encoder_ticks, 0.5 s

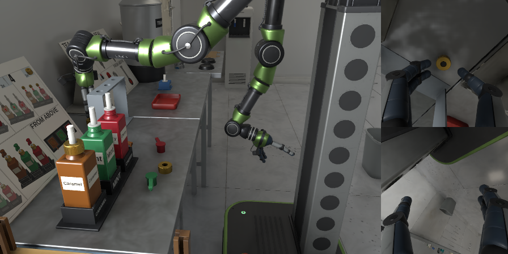R joints -5 -5 33 18 -102 35, 16 -206 525, -65 -15 -75, 69 -52 -50, 126, tips 0 -75 146, 12 74 147, -12 74 147. L joints -8 38 55 32 -68 124, 716 81 834, 0 0 -100, 53 -85 0, 51, tips 0 34 146, 12 -34 147, -12 -34 147. Torso joints 612. Base. Camera 239 1055 1217, 12 -91 -41, -99 -12 -2
1989,1991,2418,2252,891,2451,126,0,-75,146,12,74,147,-12,74,147,1961,2475,2676,2415,1272,3457,51,0,34,146,12,-34,147,-12,-34,147,612,0,0,2048

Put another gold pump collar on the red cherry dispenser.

1989,1992,2416,2253,892,2451,126,0,-75,146,12,74,147,-12,74,147,1963,2486,2591,2437,1334,3411,52,0,35,146,12,-35,147,-12,-34,147,612,0,0,2048
